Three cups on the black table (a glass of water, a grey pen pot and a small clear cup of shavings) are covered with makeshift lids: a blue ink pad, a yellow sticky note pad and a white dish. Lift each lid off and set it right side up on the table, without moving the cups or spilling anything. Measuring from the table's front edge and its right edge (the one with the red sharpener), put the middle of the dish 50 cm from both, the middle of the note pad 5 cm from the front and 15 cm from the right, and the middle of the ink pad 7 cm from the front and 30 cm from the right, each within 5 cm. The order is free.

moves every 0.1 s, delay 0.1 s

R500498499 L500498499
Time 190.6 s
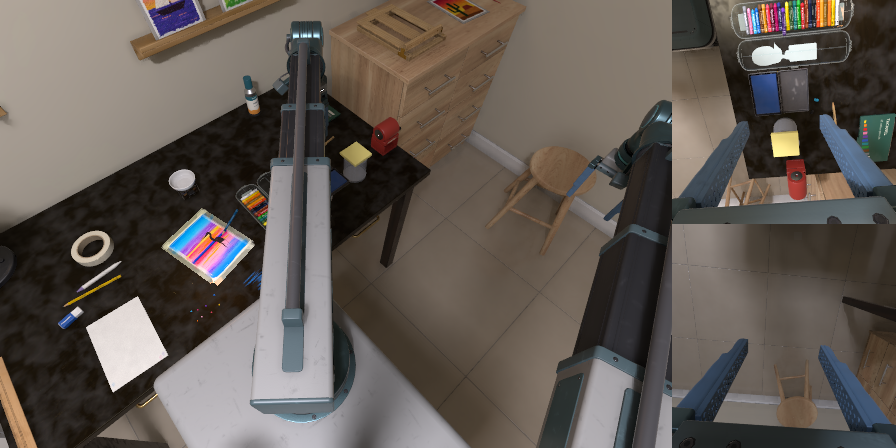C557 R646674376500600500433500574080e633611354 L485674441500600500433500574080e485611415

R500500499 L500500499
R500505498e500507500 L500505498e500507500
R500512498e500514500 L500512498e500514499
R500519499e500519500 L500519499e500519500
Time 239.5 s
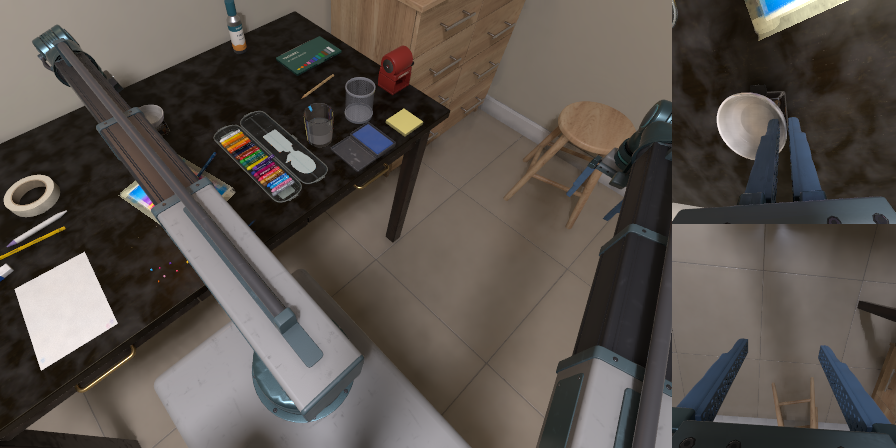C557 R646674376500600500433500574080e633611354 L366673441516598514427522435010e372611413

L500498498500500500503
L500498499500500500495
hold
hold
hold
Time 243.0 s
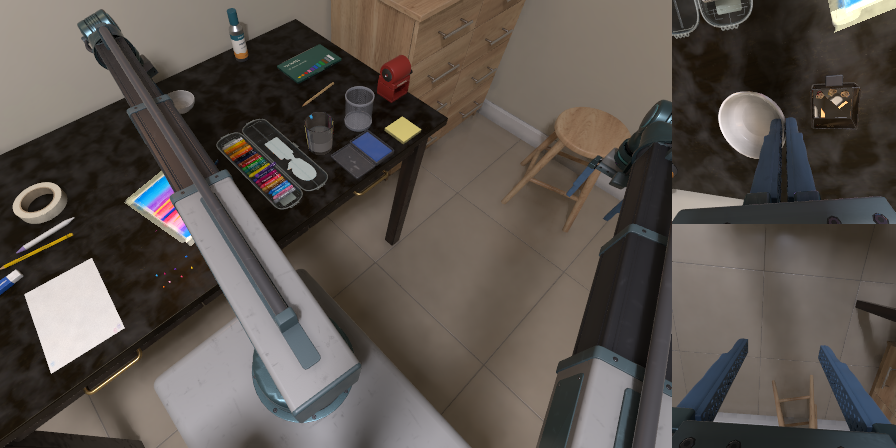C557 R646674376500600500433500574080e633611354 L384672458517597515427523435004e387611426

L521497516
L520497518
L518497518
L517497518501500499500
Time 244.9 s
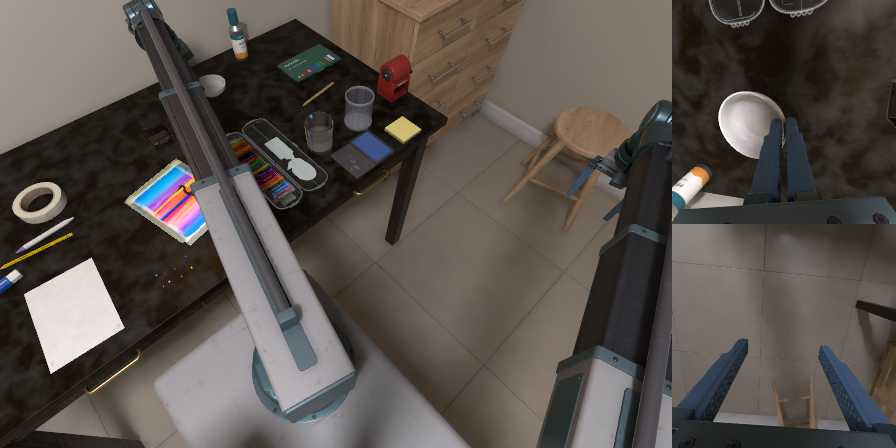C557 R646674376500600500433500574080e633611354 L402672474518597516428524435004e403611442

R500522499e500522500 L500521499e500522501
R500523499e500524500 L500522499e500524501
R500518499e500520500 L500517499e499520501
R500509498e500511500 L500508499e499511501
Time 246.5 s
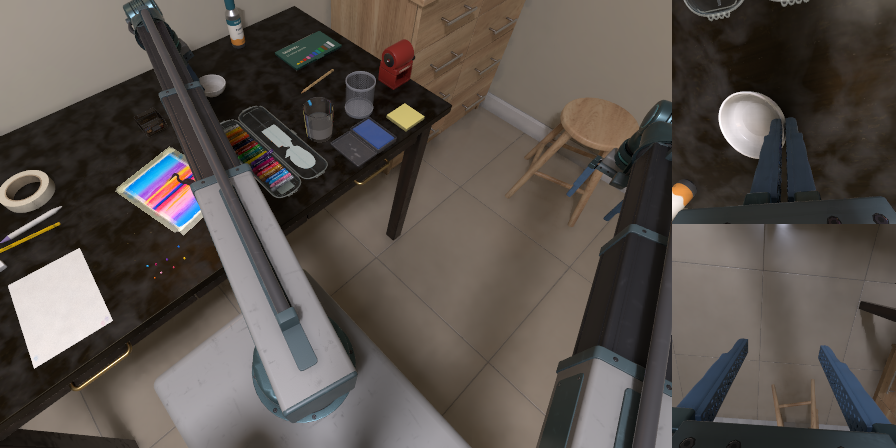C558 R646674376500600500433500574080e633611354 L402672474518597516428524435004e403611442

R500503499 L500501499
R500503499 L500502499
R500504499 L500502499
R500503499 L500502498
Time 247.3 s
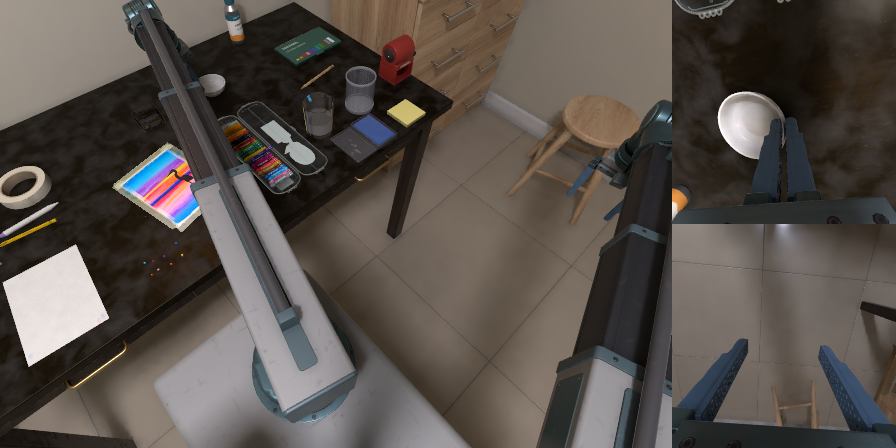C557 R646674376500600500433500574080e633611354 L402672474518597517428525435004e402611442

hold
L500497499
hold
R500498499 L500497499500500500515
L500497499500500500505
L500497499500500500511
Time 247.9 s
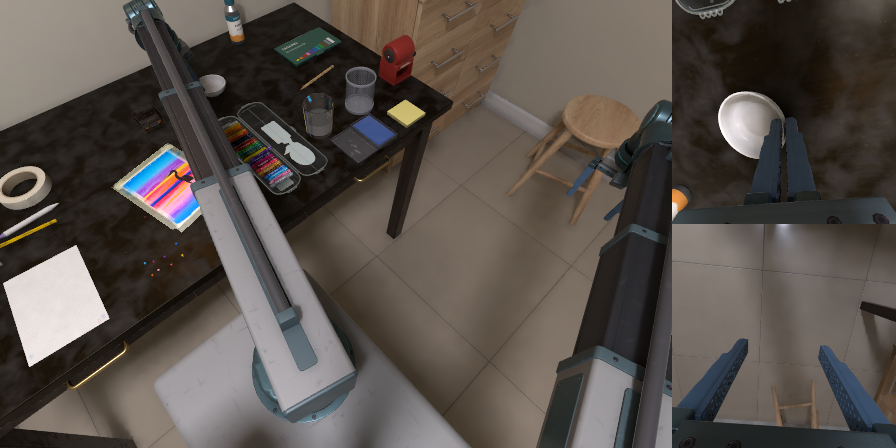C557 R646674376500600500433500574080e633611354 L402672474518597516428524435004e403611442

hold
hold
hold
L500497499500500500508
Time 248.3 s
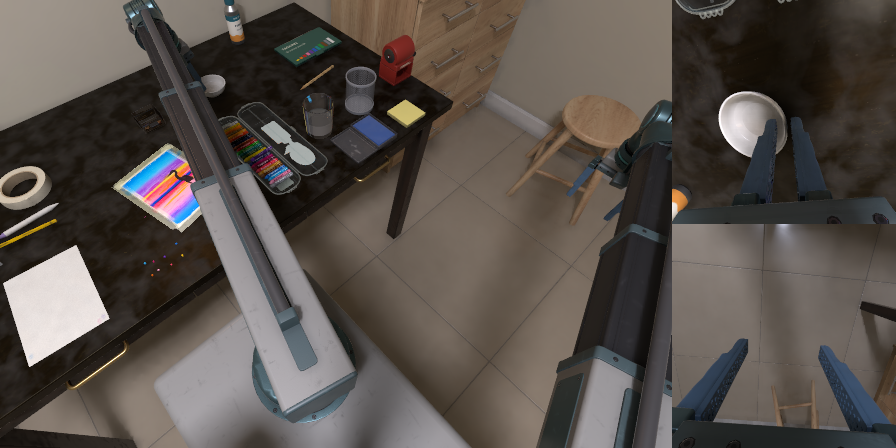C557 R646674376500600500433500574080e633611354 L402672474518597516428524435015e403611442

hold
hold
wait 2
R500495499e500496500 L500494499e500496500
R500489499e500491500 L500488499e500491500
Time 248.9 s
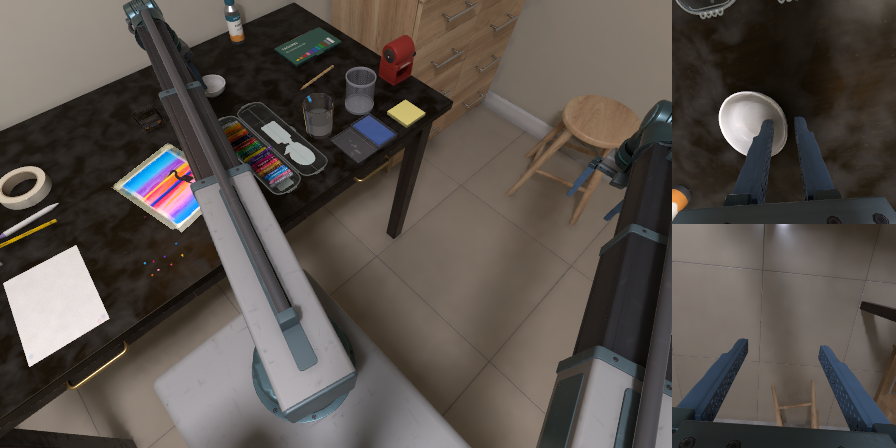C557 R646674376500600500433500574080e633611354 L402672474518597516428524435023e403611442

R500482499e500484500 L500481499e500484500
R500477499e500480500 L500476499e499480499
R500472499e499477500 L500471499e498477499
R500468499e499477500 L500467499e497477497
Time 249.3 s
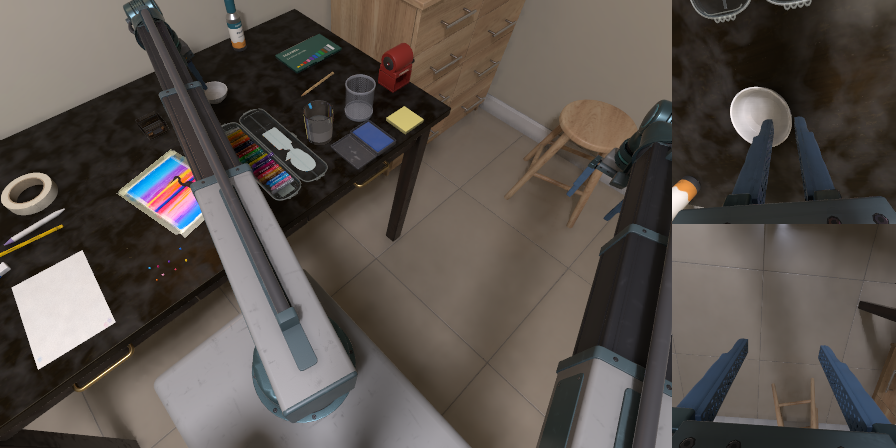C558 R646674376500600500433500574080e633612354 L402672474518597516428524435023e403612442

R500468499e499477500 L499467498e497477497
R500469499e499477500 L500469498e499477499
R500468499e499477500 L500468499e500477500
R500469499e499477500 L500469499e500477500
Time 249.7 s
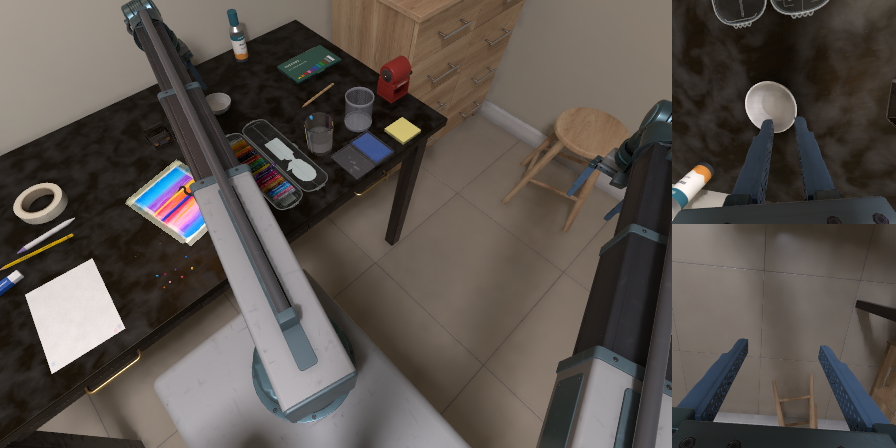C557 R647674376500600500433500574080e633612354 L402672474519597517428525436023e402612441

R500469498e499477500 L500469499e500477500
R500469498e499477500 L500469499e500477500
R500468499e499477500 L500468499e499477500
R500468499e500477501 L500468499e499477499
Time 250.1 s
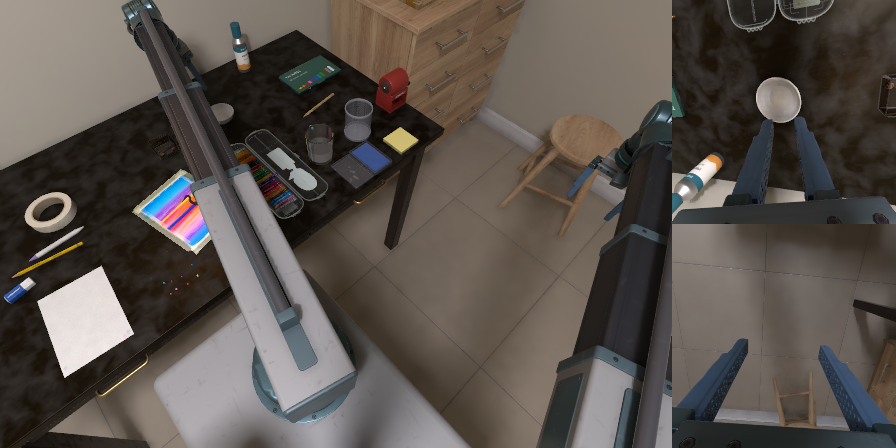C557 R646674376500600500433500574080e633612354 L402672474519597517428525436023e402612441

R499469499e499477500 L500469499e500477500
R500469499e499477500 L500469499e500477500
R500469499e500477501 L500469499e500477500
R500471499e500477500 L500471499e500477500
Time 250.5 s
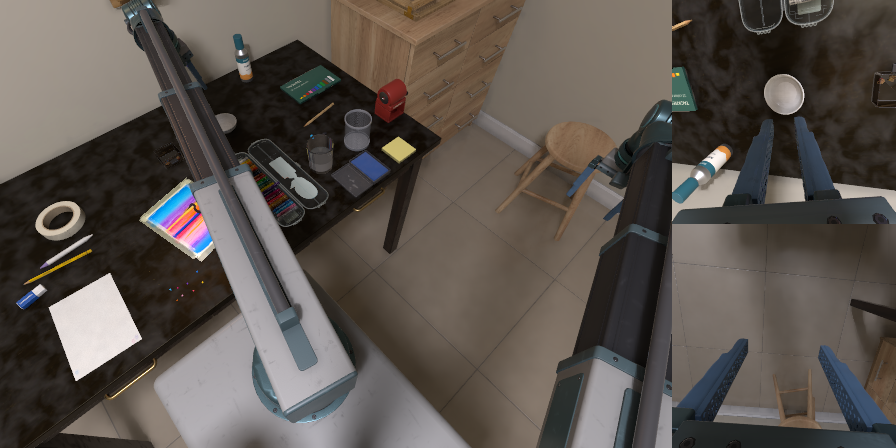C557 R646674376500600500433500574080e633612354 L402672474519597517428525436023e402612441

R500476498e499477500 L500475498e502477502
R500483498e499484500 L500482498e502484501
R500492499
R500498499 L500497499
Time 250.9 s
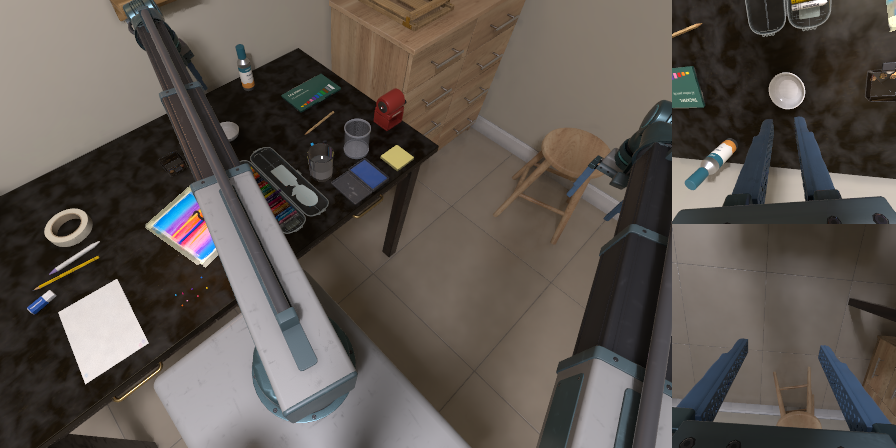C557 R646674376500600500433500574080e633611354 L402672474518597516428524435023e403611442

hold
hold
hold
L501498496
L502498492500500501504
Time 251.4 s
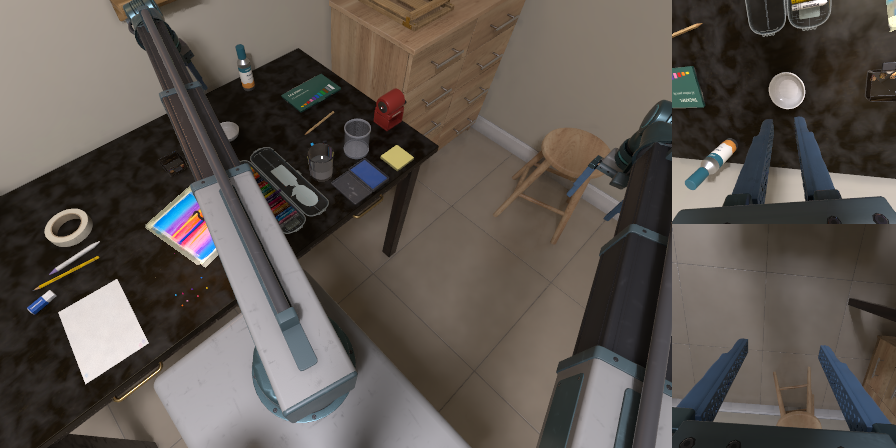C557 R646674376500600500433500574080e633611354 L402672474518597516428524435023e403611442

L503498485
L505498478499500501509
L507498472499500501500
L509499467498500502506
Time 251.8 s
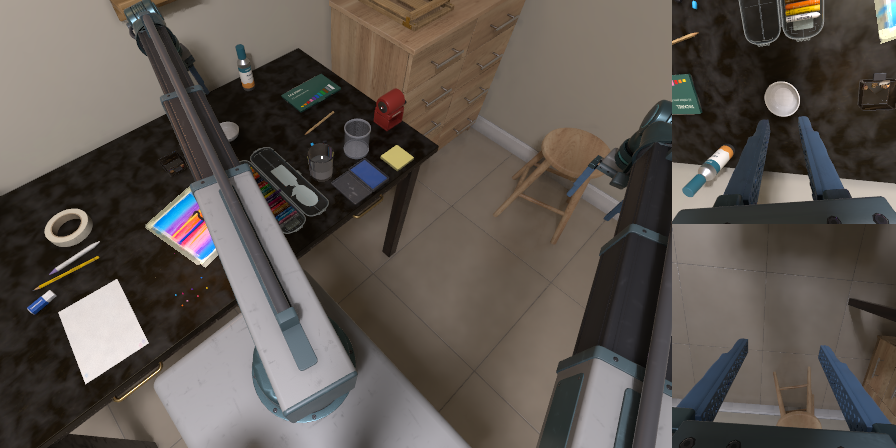C557 R646674376500600500433500574080e633611354 L404673468517598515427522435032e405611437

L511499462498500502500
L512499458498500502506
L513499454498500503500
L513499452497500503507
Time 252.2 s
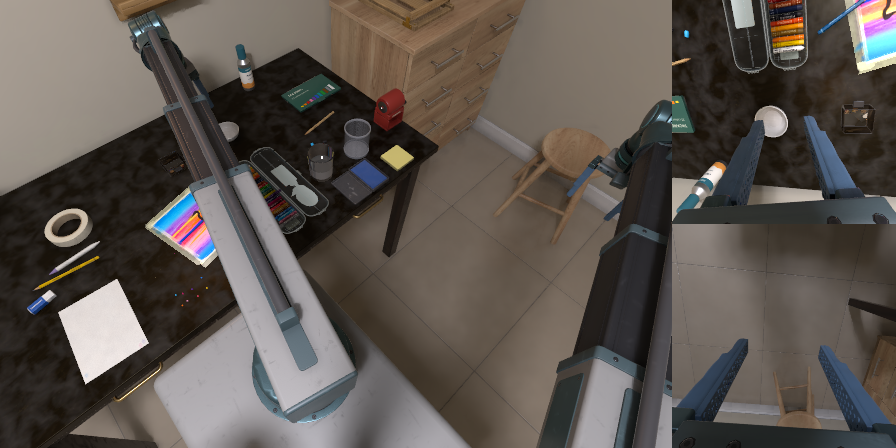C557 R646674376500600500433500574080e633611354 L409673452514598512427518435044e411611424

L514499451497500503500
L515499450497500503507
L516499449497500503500
L516499449497500503507
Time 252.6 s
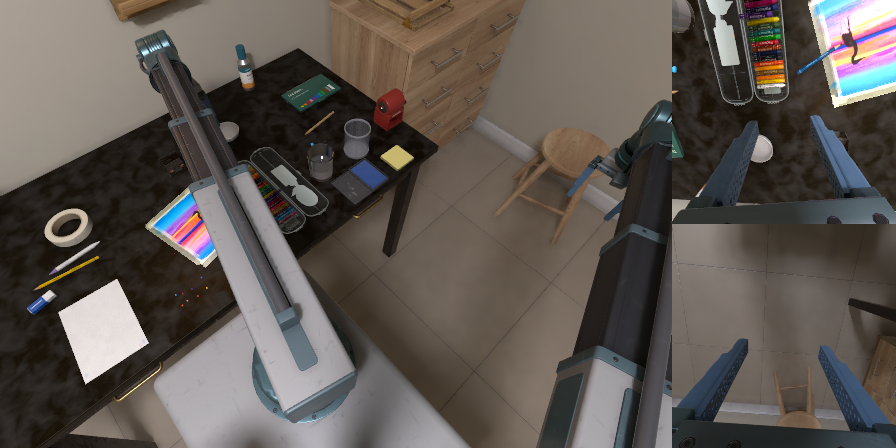C557 R646674376500600500433500574080e633611354 L415674432509599508426512434058e420611406

L514499451497500503500
L511499463498500502500
L505499482
hold
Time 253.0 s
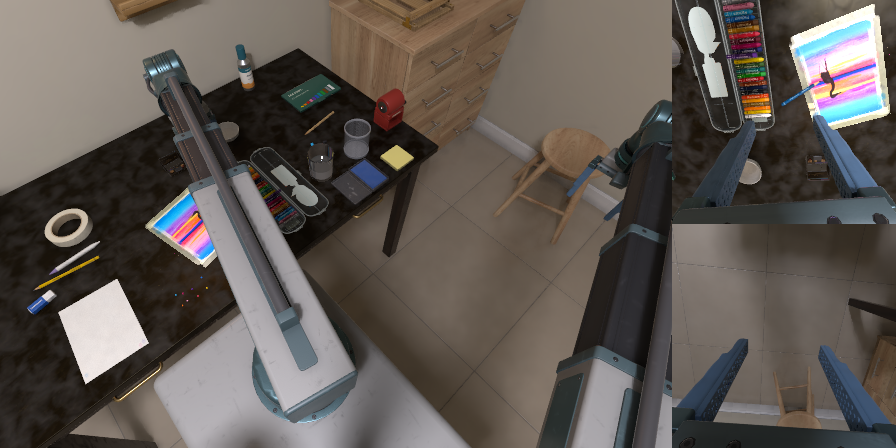C557 R646674376500600500433500574080e633611354 L420674415505600505426508434065e429611390

hold
hold
hold
hold
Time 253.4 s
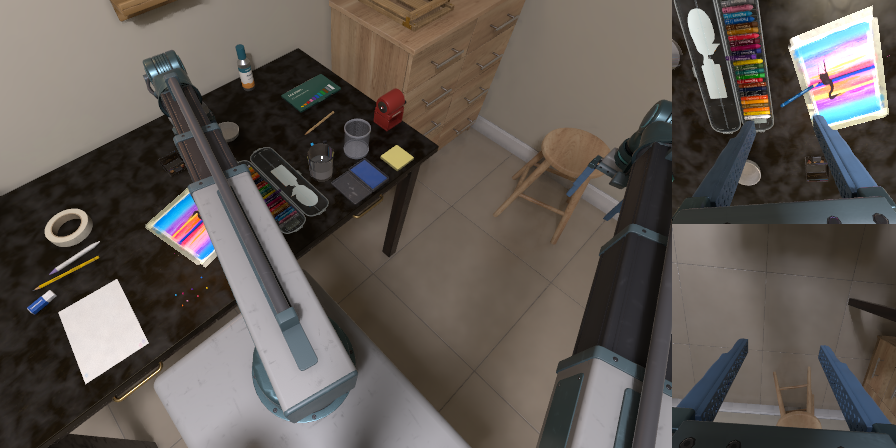C557 R646674376500600500433500574080e633611354 L420674415505600505426507434065e429611389

hold
hold
hold
hold
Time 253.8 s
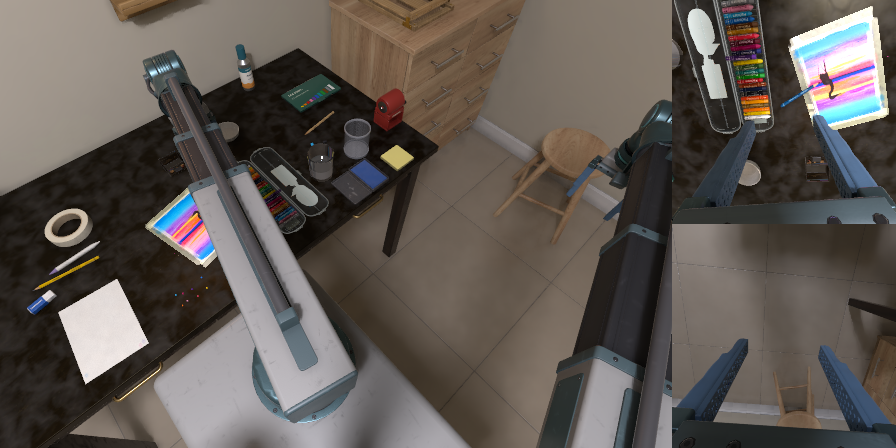C557 R646674376500600500433500574080e633611354 L420674415505600505426507434065e429611389

hold
